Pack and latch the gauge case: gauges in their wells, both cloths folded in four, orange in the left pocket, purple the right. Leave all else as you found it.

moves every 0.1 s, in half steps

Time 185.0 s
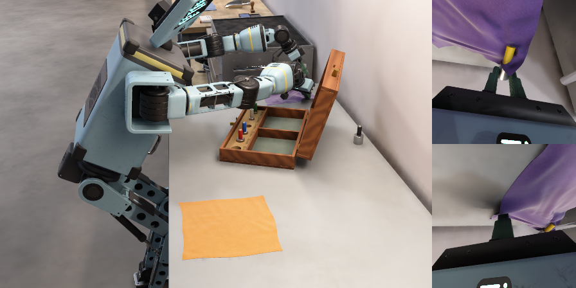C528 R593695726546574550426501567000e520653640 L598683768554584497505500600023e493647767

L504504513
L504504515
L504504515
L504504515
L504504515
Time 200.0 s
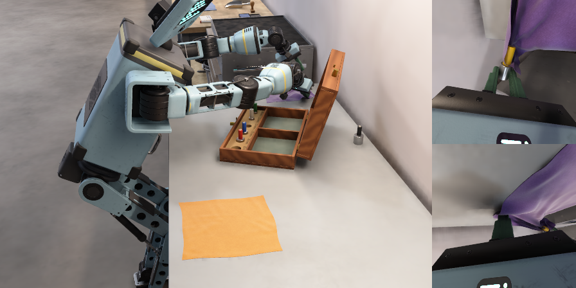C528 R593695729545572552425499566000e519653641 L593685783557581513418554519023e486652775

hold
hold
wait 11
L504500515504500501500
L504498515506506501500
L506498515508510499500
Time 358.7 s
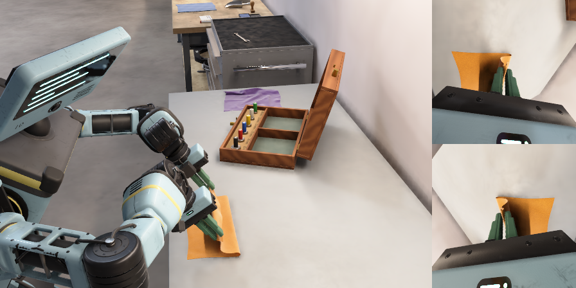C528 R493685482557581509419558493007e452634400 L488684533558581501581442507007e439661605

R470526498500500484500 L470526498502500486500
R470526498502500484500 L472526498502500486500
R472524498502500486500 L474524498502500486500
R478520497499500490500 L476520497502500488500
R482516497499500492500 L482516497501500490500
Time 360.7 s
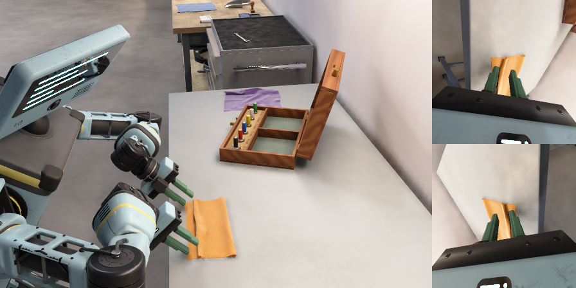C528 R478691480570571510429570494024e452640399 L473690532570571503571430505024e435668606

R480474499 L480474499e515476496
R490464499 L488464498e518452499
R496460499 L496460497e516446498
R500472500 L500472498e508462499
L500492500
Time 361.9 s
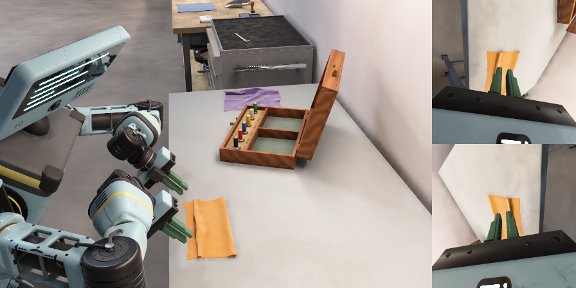C528 R476684480567574509426567493010e452635399 L471682532567574502574433506010e439657606

R511508506499500524500e500490502 L514510500499500524500e501478504
R514510504498500528500 L514510500498500528500
R516510504498500528500 L514510498498500530500
R514512504498500530500 L514514498498500530500
R513510506498500530500 L516512498498500530500
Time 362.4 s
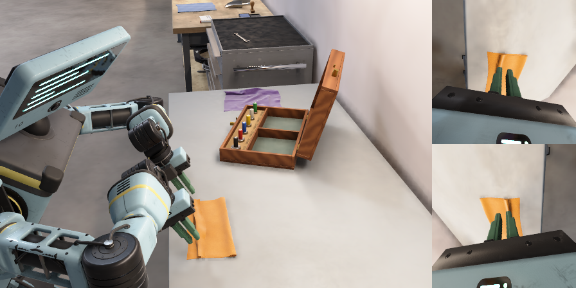C528 R479686481546589507412546492010e452634400 L475685531547588501588454507010e440654605

R513510506498500530500 L516512498498500530500
R513510506498500530500 L516510498498500530500
R514510504498500530500 L514510498498500530500
R514510504498500530500 L515510496496498528500
R513508506498500528500 L514510498498498528500
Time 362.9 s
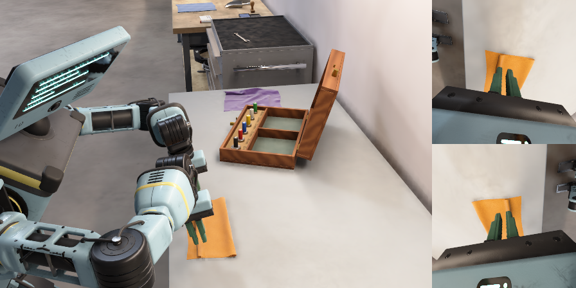C528 R483689483519598505402519491010e455636405 L479688531520598498598480509010e442655601

R511508506498500528500 L514510500498500528500e510486483
R510512503499500524500 L512510500499500524500e510480487
R508516501497500518500e508506517 L510514499497500518500e505488491
R504520501e505504511 L504518499499500510500
R502520500500500502500 L502520500
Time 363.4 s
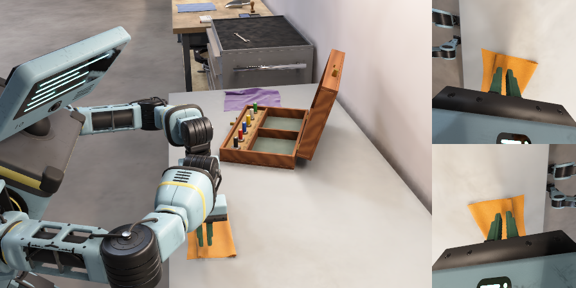C528 R485692484500600503400501491010e457638410 L482691531501600496600499509010e444652598

R500512500 L500514502
R502502500
hold
hold
R500502500 L500502500
R502508500 L502510500
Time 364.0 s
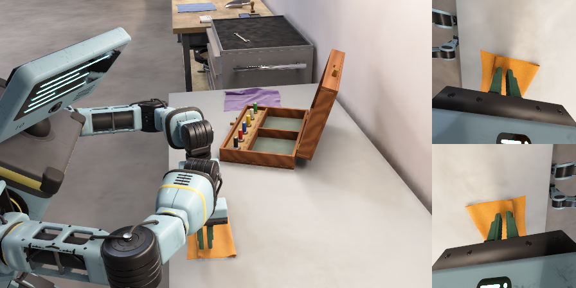C528 R486694484500600503400500491010e457639410 L482694531501600497600500509010e444654598

R504512501 L504516501
R502510500 L504512501
R500506500 L500506498
R500504500 L500504500
R500506498 L500504500
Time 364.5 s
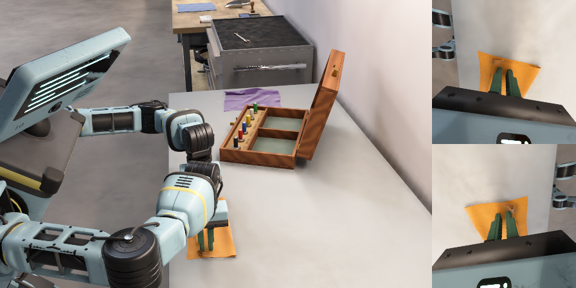C528 R486696484500600503400500491010e457640411 L482696531501600497600500509010e444655598

hold
R500504500500500500506 L500504500500500500506
R498504500 L498504500
R494504499500500500506 L494504499500500500506
R492504499 L492504499
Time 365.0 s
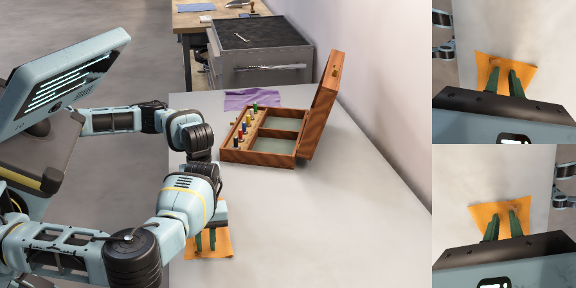C528 R486696484500600503400501491022e457640410 L482696531501600497600500509021e443655598

R492504499500500500506 L492504499500500500507
R492504499 L492504499
R492504499500500500506 L492504501500500500506
R494504499 L492504501
R494504499500500502507 L492504499500500500506
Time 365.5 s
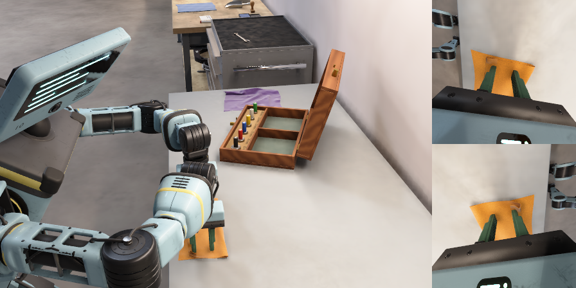C528 R484696484500600503400501491033e457640410 L480696531501600497600499509034e443655599

R492504499 L492504499
R492502499500500500506 L492504499500500500506
R492504497 L492504499
R492504497500500500506 L492504499500500500506
R492504499 L492504499
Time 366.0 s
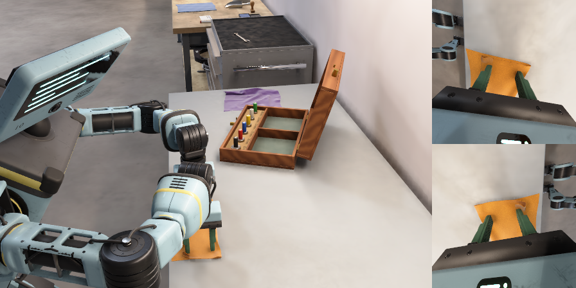C528 R482696483500600503400500491052e457640409 L478696530501600497600499509051e443655599

R494504499500500500506 L492504499500500502506
R494502499 L492504501
R492504499500500500506 L492504501500500500507
R492504499 L492504499
R494504499 L494504499
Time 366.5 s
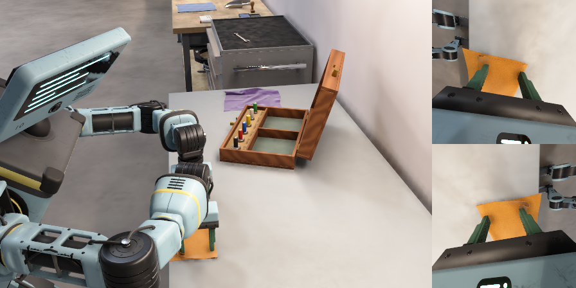C528 R480696483500600503400500491063e456640408 L477696530500600496600500509064e443656600

R496504499 L496504499
hold
hold
hold
R498504500500500502500 L498506502500500502500
R498506500499500504500 L498506502499500506500
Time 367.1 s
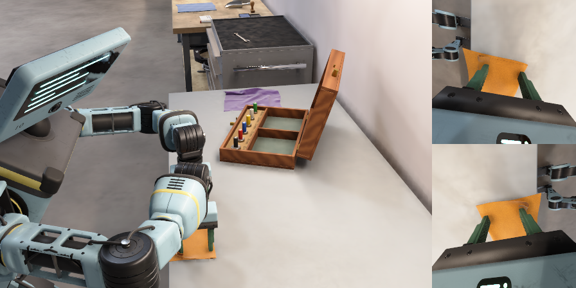C528 R479696483499600503400499491064e456640408 L476696530499600496600501509064e442656600

R498508500499500504500 L498508500
hold
hold
L500508502502500502497
R500510500 L500508502502500502490
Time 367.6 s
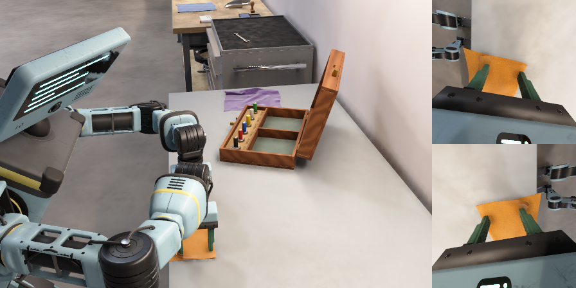C528 R479696483499600503400499491064e456641408 L476696530499600497600502509056e443656599

hold
R498508500 L498510500500500502509
hold
hold
R500510500
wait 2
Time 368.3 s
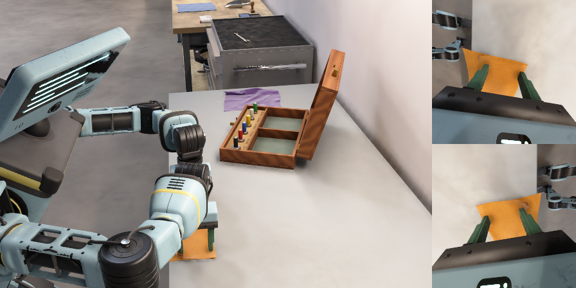C528 R479696483499600503400499491063e456641408 L475696530499600497600501509063e443656599

R498510500499500504506 L500508500500500502506
R494510499 L496508499
R494508499500500502508 L494510501500500502511
R492508499 L494510501
R494510499500500502506 L496508501500500502505
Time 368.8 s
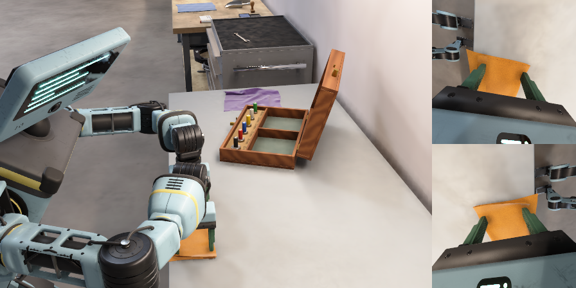C528 R478696483499600503400499491080e456641408 L474696530499600497600501509079e442656600

R492508499 L494508501
R494510499500500502505 L494510501500500502506
R492510499 L492510501
R492508499499500504506 L494508501500500502505
R492508499 L492508501
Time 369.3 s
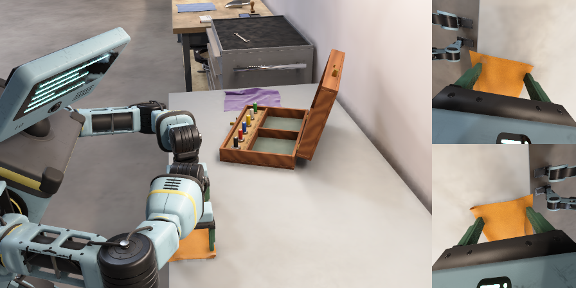C528 R476696483499600502400499491091e456641408 L473696530500600497600501509091e442656600

R494510499502500502506 L494510501500500502506
R492510499 L492508499
R492508499500500502505 L494508499500500502506
R492508499 L492508501
R494508499499500504506 L494510501499500504505
